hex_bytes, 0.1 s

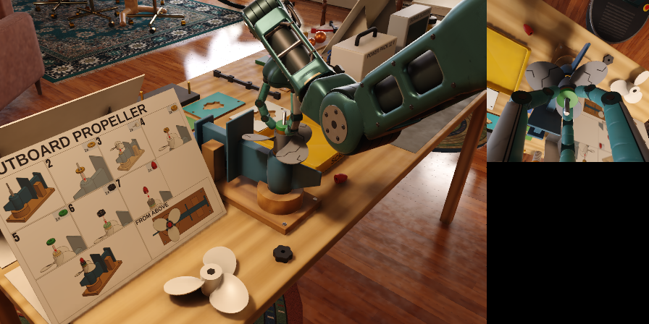R 87 453 831, 0 100 0, -68 0 -73, 31, tips 0 -24 153, 19 11 153, -22 13 153. Base. Camera 674, 0 55 83, 100 0 0

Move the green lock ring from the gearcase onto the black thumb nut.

800800800800800800E658008008007F27F97FB800800800800800800
